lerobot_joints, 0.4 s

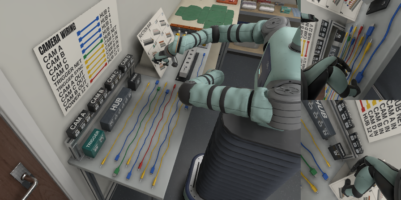R joints 59 37 -52 102 69 -124 95, 528 -157 164, 0 -36 -93, 100 1 0, 13, tips 14 21 90, 14 57 91, 5 36 63. L joints 77 2 -98 93 87 -130 153, 339 -55 28, 0 36 -93, -100 -1 0, 14, tips 14 -21 90, 14 -58 91, 5 -37 63. Torso joints 328. Base. Camera 263 717 829, 24 -65 -72, -94 -35 0
{"right_j1.pos": 58.8, "right_j2.pos": 37.4, "right_j3.pos": -52.4, "right_j4.pos": 102.4, "right_j5.pos": 68.9, "right_j6.pos": -124.4, "right_j7.pos": 94.9, "right_grip.pos": 16, "right_thumb_x.pos": 14.0, "right_thumb_y.pos": 21.4, "right_thumb_z.pos": 90.2, "right_index_x.pos": 14.2, "right_index_y.pos": 57.1, "right_index_z.pos": 91.4, "right_middle_x.pos": 5.3, "right_middle_y.pos": 36.4, "right_middle_z.pos": 62.5, "left_j1.pos": 76.6, "left_j2.pos": 1.5, "left_j3.pos": -97.9, "left_j4.pos": 92.6, "left_j5.pos": 87.3, "left_j6.pos": -129.7, "left_j7.pos": 153.2, "left_grip.pos": 17, "left_thumb_x.pos": 14.0, "left_thumb_y.pos": -20.8, "left_thumb_z.pos": 90.3, "left_index_x.pos": 14.4, "left_index_y.pos": -58.0, "left_index_z.pos": 91.0, "left_middle_x.pos": 5.2, "left_middle_y.pos": -36.7, "left_middle_z.pos": 62.7, "t1.pos": 327.9, "forward.pos": 0.0, "left.pos": 0.0, "turn_left.pos": 0.0}

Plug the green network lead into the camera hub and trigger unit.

{"right_j1.pos": 58.8, "right_j2.pos": 37.4, "right_j3.pos": -52.4, "right_j4.pos": 102.4, "right_j5.pos": 68.9, "right_j6.pos": -124.4, "right_j7.pos": 94.9, "right_grip.pos": 16, "right_thumb_x.pos": 14.0, "right_thumb_y.pos": 21.3, "right_thumb_z.pos": 90.3, "right_index_x.pos": 14.0, "right_index_y.pos": 56.5, "right_index_z.pos": 91.3, "right_middle_x.pos": 5.5, "right_middle_y.pos": 36.5, "right_middle_z.pos": 62.8, "left_j1.pos": 73.0, "left_j2.pos": -0.1, "left_j3.pos": -100.0, "left_j4.pos": 88.3, "left_j5.pos": 81.2, "left_j6.pos": -125.6, "left_j7.pos": 150.1, "left_grip.pos": 17, "left_thumb_x.pos": 14.1, "left_thumb_y.pos": -20.4, "left_thumb_z.pos": 90.1, "left_index_x.pos": 14.3, "left_index_y.pos": -57.5, "left_index_z.pos": 90.8, "left_middle_x.pos": 5.2, "left_middle_y.pos": -36.2, "left_middle_z.pos": 62.5, "t1.pos": 327.9, "forward.pos": -0.1, "left.pos": -0.3, "turn_left.pos": 0.0}
